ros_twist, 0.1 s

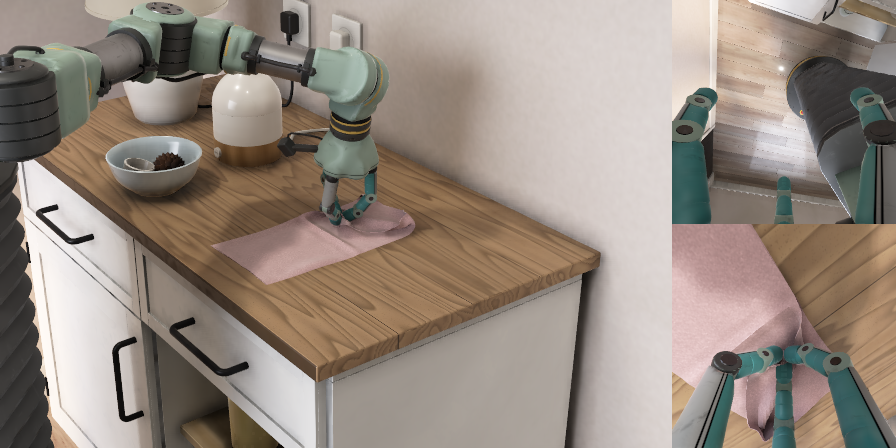R 460 -525 17, 15 12 -98, 93 -36 10, 3, tips 0 -10 144, 8 4 144, -8 4 144. L 331 148 298, 0 0 -100, 0 -100 0, 142, tips 0 82 147, 71 -41 147, -71 -41 147. Camera -1073 -762 757, 89 14 -44, 15 -99 0

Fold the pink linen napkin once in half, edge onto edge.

right_twist: {linear: {x: 0.004, y: -0.021, z: 0.057}, angular: {x: -0.14, y: 0.26, z: -0.01}}
right_gripper: {position: 0.000}
right_thumb: {thumb_x: 0.000, thumb_y: 0.000, thumb_z: 0.000}
right_index: {index_x: 0.000, index_y: 0.000, index_z: 0.000}
right_middle: {middle_x: 0.000, middle_y: 0.000, middle_z: 0.000}
left_twist: {linear: {x: 0.000, y: 0.000, z: 0.000}, angular: {x: 0.00, y: 0.00, z: 0.00}}
left_gripper: {position: 0.142}
left_thumb: {thumb_x: 0.000, thumb_y: 0.000, thumb_z: 0.000}
left_index: {index_x: 0.000, index_y: 0.000, index_z: 0.000}
left_middle: {middle_x: 0.000, middle_y: 0.000, middle_z: 0.000}
